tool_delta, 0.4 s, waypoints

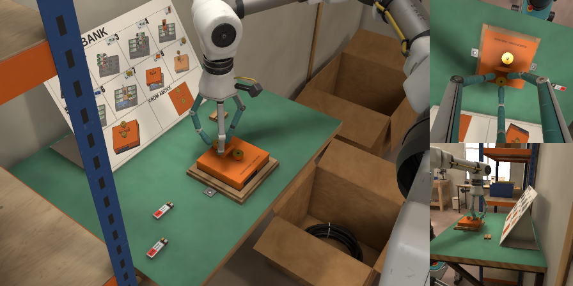R 3 672 758, 0 100 0, -81 0 -59, 33, tips 0 -23 199, 20 11 199, -20 11 199. Camera 1582, 0 66 75, 100 1 0

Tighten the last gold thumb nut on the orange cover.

R500501495500500447502t500499501i501501501m499501501
